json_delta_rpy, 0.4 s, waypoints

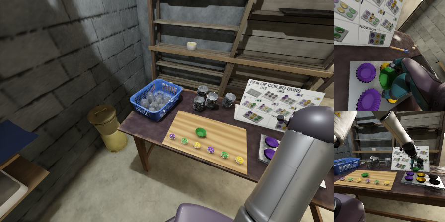R 615 -301 97, -1 1 -100, 66 -75 -1, 60, tips 15 8 125, 24 84 125, 6 83 125, -10 41 63, -21 39 56. Camera 19 182 744, 66 26 -70, 36 -93 0

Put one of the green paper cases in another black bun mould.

{"arm": {"position": {"x": 20.8, "y": -125.6, "z": -2.2}, "rotation": {"roll": -0.2, "pitch": -0.5, "yaw": -8.0}, "grip": 0.60, "thumb": {"thumb_x": 0.0, "thumb_y": 1.6, "thumb_z": 0.0}, "index": {"index_x": 0.0, "index_y": -0.9, "index_z": 0.0}, "middle": {"middle_x": 0.0, "middle_y": -0.2, "middle_z": -0.1}, "ring": {"ring_x": -0.2, "ring_y": 0.3, "ring_z": 0.0}, "little": {"little_x": 0.3, "little_y": -0.1, "little_z": -0.2}}}
